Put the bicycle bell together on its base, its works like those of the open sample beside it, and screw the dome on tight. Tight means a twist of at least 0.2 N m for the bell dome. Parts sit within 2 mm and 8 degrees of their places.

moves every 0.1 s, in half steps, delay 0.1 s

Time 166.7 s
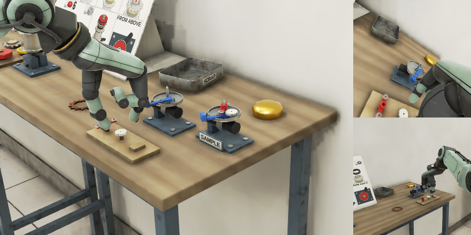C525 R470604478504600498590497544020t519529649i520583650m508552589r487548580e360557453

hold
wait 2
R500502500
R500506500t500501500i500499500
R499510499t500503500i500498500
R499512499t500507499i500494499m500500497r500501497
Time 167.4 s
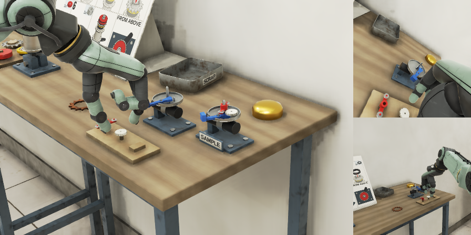C525 R470605478504600498590497544019t519529649i520583650m508552589r487548580e360557453

R499512499t500501500i500499500m499500500r500501500
R499512499t500503500i500498500
R500512500t500498501i500502501m500500502r500500502
R501508501t500498500
Rt500498500
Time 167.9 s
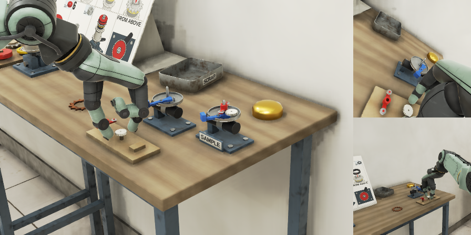C525 R470608478504600498590497544015t519533649i520581650m508552589r487549580e360557453

R500500500
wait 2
R499502499t500501500i500499500
Rt500502500i500497500
Rt500505500i500494500
Rt500505500i500494500
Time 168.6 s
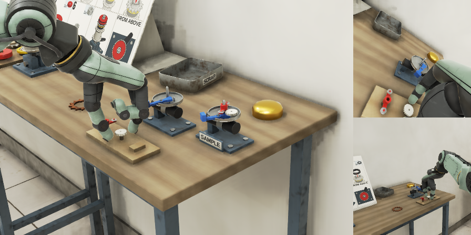C525 R470609478504600498590497544014t519533649i521580650m508552589r487549580e360557453

Rt500505500i501494500
Rt500504500i501494500
Rt500504500i500498500
Rt500501500i500496499
Rt501505499i501493498m500500498r500500498
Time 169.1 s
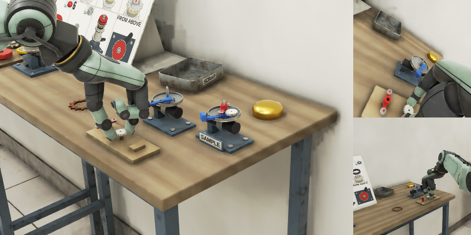C525 R470609478504600498590497544006t519538649i521574651m508552589r487549580e360557453

Rm500499496r500500496
Rt500506498i501492498
Rm500500496r500500497
Rm500500496r500500497
R500496500r500500497
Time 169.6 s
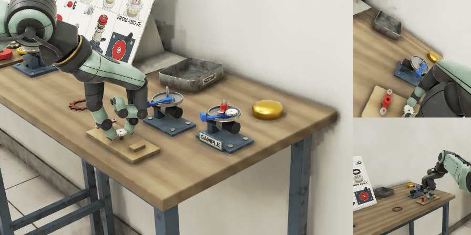C525 R470609478504600498590497544005t519539649i521573651m508552584r487549575e360557453

R500490500t501505499m500500497r500501497
R500484500
R500480500
R500476500
R503470500500498500500
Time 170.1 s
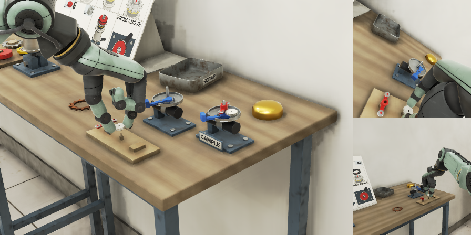C525 R470605478504600498590497544005t519538649i521572650m508552581r487550572e360557453

R506466503500492500500
R508464506501488501500
R513464507501486501500m500501499r500500499
R515466508500484500500t500502500
R521468511500482500500t499499501i499502501m500500509r500498508
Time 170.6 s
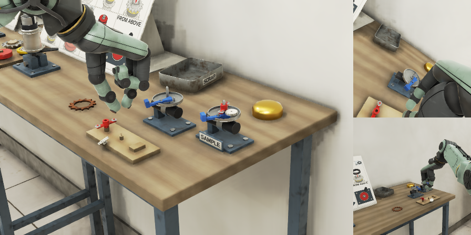C525 R472595479505600499585496552000t520543648i522566649m508553580r487550571e364557453

R524472513500482500500t500502501i500500501
R528476515500484500500t500503501i500499501
R529480516501484501500t500505500i501497500
R531484518501482501500t499505500i500496500
R533490518500484500500t500502499i500498499
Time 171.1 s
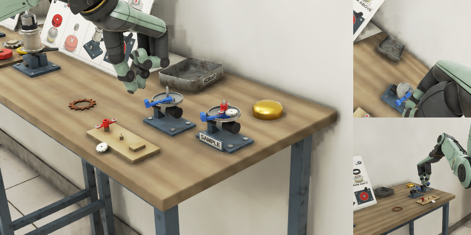C525 R479589483505600500575497566000t520547649i522565650m508552589r487548579e376555454

R535494519500484500500t500505498i500495498m500500497r500501497
R533498521500484500500t501506498i501495498m500499496r500500496
R532502522500484500500i501495499m500500496
R529506522500484500500m500500496r500500497
R528512521501488499500m500500496r500501497
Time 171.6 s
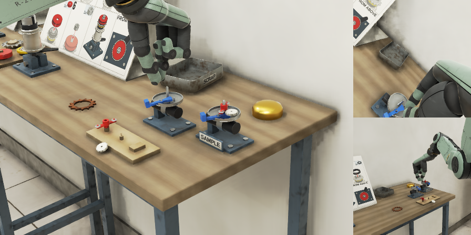C525 R488588489504600500564497577000t520549648i522564650m508552585r487548576e389551455

R525520518501494499500m500500497r500501497
R517524515m500501497r500501498
R511524512r500501498
R507522507
R503520503
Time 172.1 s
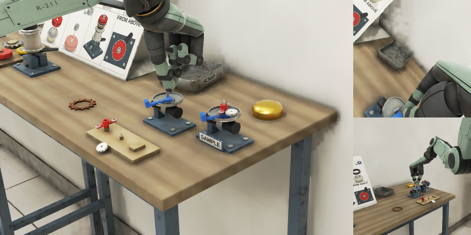C525 R494594493504600501560497580000t520549648i523564650m508553580r486550571e396548456

R501516501
R499512501
hold
hold
hold
R499488499t500504499i500496499m500500501r500500501
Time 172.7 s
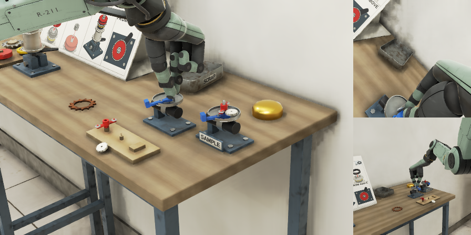C525 R494597493504600501560496580000t520549648i523564650m508553580r487550571e396548456

R499476499500504500500t500501499i500499499m500499504r500499504
R495464494499506501500t500495500i499505500m500500507r500499507
R486456491499508501500t500498500i500503500m499500507r500499507
R478458485499510501500t500496500i499505500m499500505
R470466479499508501500m500500503
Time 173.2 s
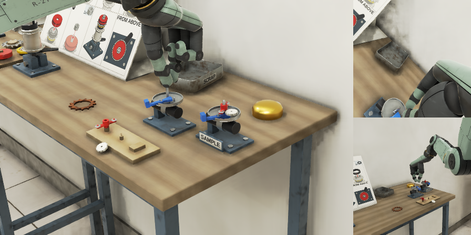C525 R492590492504600500564497577000t519546648i522567650m508553587r487549578e394549456

R461480476499508501500t500494500i499506500
R458490476499508501500t500492500i499508500
R465498481499506501500t500491500i499509500
R475502485500506503500
R487502493
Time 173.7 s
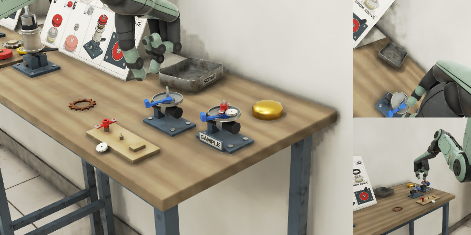C525 R482584486504600499569498572008t519537648i521576650m508553590r487549579e384553455

R496502498500500500500
hold
hold
hold
Rt500495502i499507502
Rt500481503i499521503
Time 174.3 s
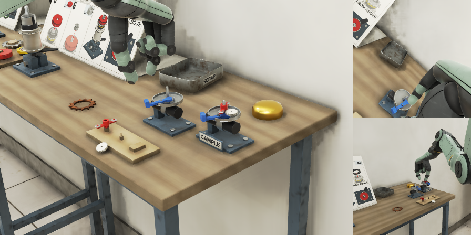C525 R481585485504600499570498571013t519534648i521579650m508553590r487549579e382553454

Rt500467502i499534501
Rt501463498i500533497
Rt500472496i500524496
hold
hold
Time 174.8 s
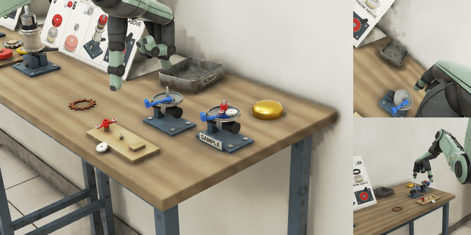C525 R481585485503600499570498571075t519492649i519620650m508553590r487549579e382553454

hold
hold
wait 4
R499502499500502500500t500503501i500498501
R493504496500504500500t500506502i500492502
R489506494500506500500t500506502i500494502
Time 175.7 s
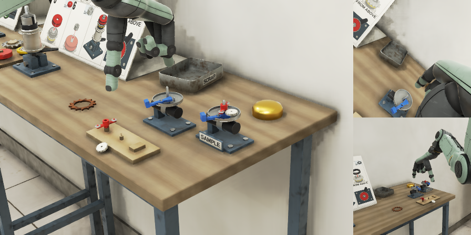C525 R481585485503600499571498571082t519487647i519625648m508553590r487549579e382553454

R486508491500506500500t500507502i500493502m500500498r500500499
R482508490500508500500t500501500i500499500m499500500r500500501
R481508488500510500500t500502499i500496499
R481510488500510500500t500504499i500494499m500500501r500500501
R482510487500510500500t500508499i500491499
